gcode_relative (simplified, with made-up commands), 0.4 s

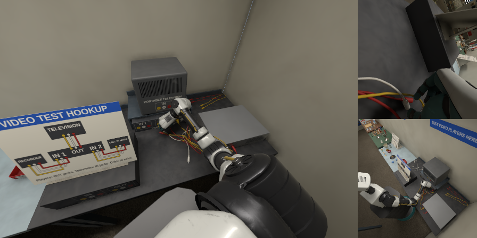R 507 -293 50, 36 2 -93, -5 100 0, 9, tips 16 30 124, 15 64 125, 7 44 74, -10 41 66, -21 39 59. Base. Head -38 45. Camera 67 -55 668, 53 -43 -73, -62 -79 1

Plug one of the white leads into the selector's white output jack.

G91 G1 X9.5 Y-1.1 Z-7.5 A-0.2 B3.0 C2.7 S0.3
M100 (thumb) -0.4 2.3 -0.5
M100 (index) 0.0 -2.1 -0.4
M100 (middle) 0.0 0.0 -1.6
M100 (little) -0.1 0.6 -1.0
